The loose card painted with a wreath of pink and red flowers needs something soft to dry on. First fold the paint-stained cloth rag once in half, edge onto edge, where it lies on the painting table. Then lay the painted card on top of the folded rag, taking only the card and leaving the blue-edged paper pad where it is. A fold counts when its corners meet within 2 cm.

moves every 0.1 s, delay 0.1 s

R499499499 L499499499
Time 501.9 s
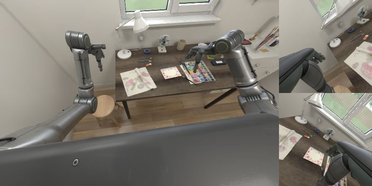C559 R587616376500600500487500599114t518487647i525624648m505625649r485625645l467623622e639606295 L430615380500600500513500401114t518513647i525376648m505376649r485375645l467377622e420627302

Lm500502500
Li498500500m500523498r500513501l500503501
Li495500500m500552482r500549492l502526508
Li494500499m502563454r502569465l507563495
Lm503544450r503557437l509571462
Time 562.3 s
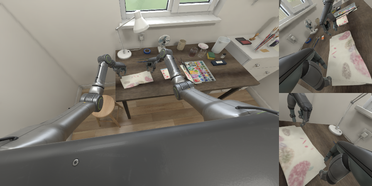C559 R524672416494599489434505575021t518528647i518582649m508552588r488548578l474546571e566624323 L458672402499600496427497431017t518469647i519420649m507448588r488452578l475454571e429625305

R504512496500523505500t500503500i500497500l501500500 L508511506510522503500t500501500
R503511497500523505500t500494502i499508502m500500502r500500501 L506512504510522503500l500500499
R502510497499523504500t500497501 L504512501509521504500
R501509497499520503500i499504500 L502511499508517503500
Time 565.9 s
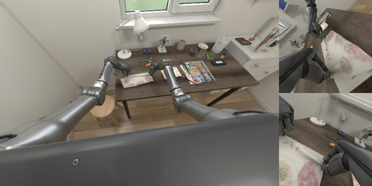C559 R526680412480598494476501597000t518548648i520563650m508552581r489548573l475547566e566637309 L466680408494598517405500468000t517455649i520439649m507448584r488452575l475453567e433618312

R500501499m500500496r500501497 L500501498m500500496r500500497l500500497
R500498498m500500497r500501497l500501497 L500497497m500500496r500499497l500500497
R500492498m500501497r499501497 L500489495m500500496r500499497
R500485496l500501498 L501479492m500500497r500499497l500499497
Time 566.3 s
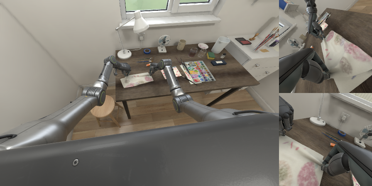C559 R526680411480598494476501597000t518548648i519563650m508552577r489549569l475548562e566637308 L466679407494598517405500468000t517455649i520439649m507448578r488452571l475452564e433618311

R499478495t505537482i508463480m500501498r499501498l500501499 L501472489m500499497r500499497
R499476494501500500500t504530487i506470486m500501498r500501498l500501499 L502472485t505463483i507533483r500499497l500499498
R499480494t502522492i504477491m500501498l500501498 L501477486m500499498l500499499
R499486495t502520493i504479492r500502499l500501499 L502483488t506459481i508536481r499498499
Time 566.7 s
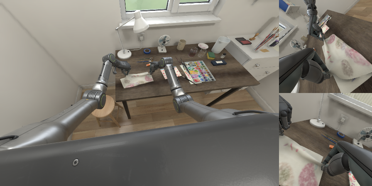C559 R526674410480598494476501597000t518548648i519564650m508554574r488550566l474549561e567637308 L466671404494598517405500468000t517455649i520439649m507447575r489450567l474451561e433622308

R499491496t502521492 L501490492t506456478i508540477r499498499
Rm500500501 Lt506459481i508537480
R499497498i502478491 Lt505466486i506529486m500499499r500499498l500499499
Lt503474491i504522491r500499498
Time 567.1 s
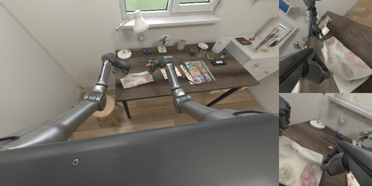C559 R526671409480598494476501597000t519547649i521563650m508554574r488551566l474550560e567637307 L467668402494598517405500468000t517455649i520439649m507447574r488449567l474450560e433624306

Rl501500501 Lt503476492i504520492r500499499
Ri499479491
Lt503474491i504521492m500500501r500500501l501501501
Lt503473491
hold
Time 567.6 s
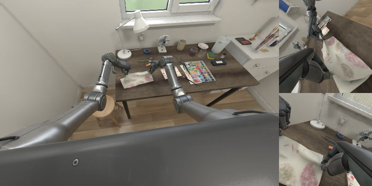C559 R526671409480598494476501597000t518548648i525563650m508554574r488551566l474550560e567637307 L467668402494598517405500468000t517456650i520440649m507446574r488448566l474450560e433624306

hold
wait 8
R500497497505499501500 L500495497499501502500
R500495495510499502500 L501491494498501505500
R500491492515499504500 L503483488498500508500
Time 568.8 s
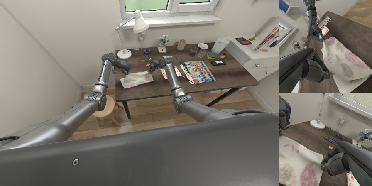C559 R526671409480598495476500597000t518548648i525563650m508554574r488551566l474550560e567637307 L467668402494598516405499468000t517455650i520439650m507446574r488448566l474450560e433624306

R500487490520499506500 L505478482497500511500
R501486487522499506500t502522491i499477490 L505475477497500512500t503472490i504524490
R501486485523499507500t503526489i500474488 L506476473496500513500t504468487i505528487
R501488484524499507500t504530487i502470485 L506479471496500513500t504464485i506531485
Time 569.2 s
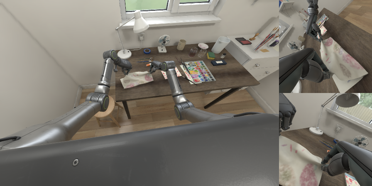C559 R526668407475596514475480595000t517548648i523563650m508554574r488551566l474550560e569644297 L467662397484598514406489468000t517455650i520439650m507446574r488448566l474450560e438624305

R501489484523499507500t507533485i507466483 L506483471496500513500t504460483i506535482
R501492486521499506500t508536482i508463480 L506487476496499512500t505457480i507538479
R501495489518499505500t508540480i508459478 L505491482497499510500t506454477i508541476
R501497493512500503500t509540480
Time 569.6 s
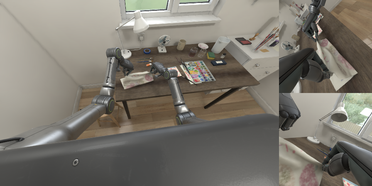C559 R526664404468587537476455586000t514549648i520562650m508554574r488551566l474550560e571650283 L469656388471595511408475469000t517455650i520439650m507446574r488448566l474450560e446626302

R500499496
Rt508535484i507466482 Lt506457479i508539478
Rt507527489i505473488m500500499r500501499l500500499 Lt504464485i506532484m500500499r500500499l500499499
Rt505521493i503480492 Lt503472489i504525489r500499498
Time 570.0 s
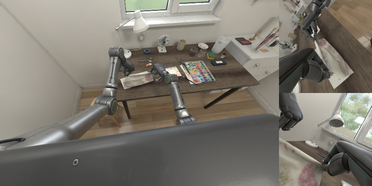C559 R526663403466582545477446581000t514549648i520561650m508554574r488551566l474550560e571652278 L469655386465593509410470469000t517455650i520439650m507446574r488448566l474450560e449626301

Lt503474491i504522491r500500499
hold
Rm500500501l501500501 Lm500500501l501501501
Rr500499501
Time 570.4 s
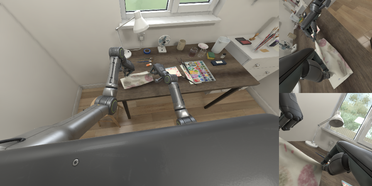C559 R526663403466582546477446581000t515550648i526561650m508554573r488552565l474550560e571652278 L469655386465593509410469469000t517455650i520438650m507446573r488448565l474450559e450626301

Lr499500501
hold
Rt506519493
Ri498481492
hold
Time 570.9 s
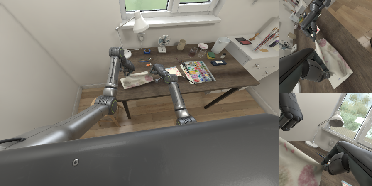C559 R526663403466582546477446581000t513551648i526560649m508554574r488551567l474550560e571652278 L469655386465593509410469469000t517455650i520438650m507446574r488449567l474450560e450626301

hold
Rt511519494i504480492
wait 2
Rt511521494
Rt511521493i504481492
hold
